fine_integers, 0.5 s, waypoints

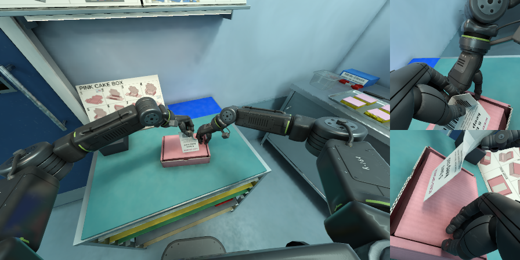R 530 -84 947, -6 2 -100, 31 95 0, 8, tips 13 29 105, 18 50 105, 3 50 105, -11 51 103, -23 52 92. L 497 -17 1050, -20 -32 -93, -81 59 -3, 0, tips 13 -36 104, 17 -49 104, 4 -42 105, -10 -41 102, -23 -44 92. Base. Head -5 46. Camera 134 -7 1452, 69 -6 -72, -9 -100 0
52980,-8434,94652,-4866,-30375,-210,808,1308,2934,10487,1756,4991,10530,326,5013,10538,-1054,5055,10256,-2308,5220,9182,49689,-1682,104951,12568,-24974,2894,0,1267,-3617,10393,1748,-4876,10438,368,-4163,10488,-1043,-4093,10200,-2298,-4362,9184,0,0,0,-887,8038

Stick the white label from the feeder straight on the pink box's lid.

52923,-8570,94327,-5027,-30280,-161,771,1278,3069,10333,1756,4791,10481,328,4990,10538,-1056,5048,10258,-2311,5169,9186,49669,-1953,104215,12988,-25175,2095,28,1151,-3809,10339,1735,-4670,10365,376,-4060,10437,-1040,-4088,10201,-2335,-4385,9185,-10,22,-3,-917,8029
